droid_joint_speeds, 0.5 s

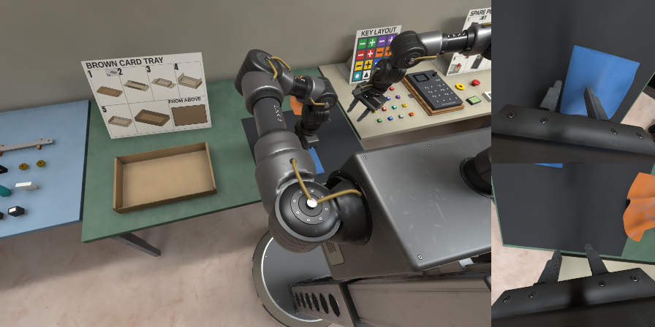R joints 99 32 -114 109 -65 3 54, 494 -212 902, 0 9 -100, 93 37 3, 45. L joints 88 1 -115 98 -65 -3 98, 429 24 812, -5 0 -100, -100 -3 5, 44. Torso joints 739. Base. Camera -11 393 1606, 46 -15 -88, -22 -97 4

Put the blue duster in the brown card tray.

[0.00, 0.00, 0.00, 0.00, 0.00, 0.00, 0.00, 0.59, -0.06, -0.01, -0.03, -0.05, 0.03, -0.04, -0.04, 0.61, 0.000, 0.000, 0.000, 0.000]
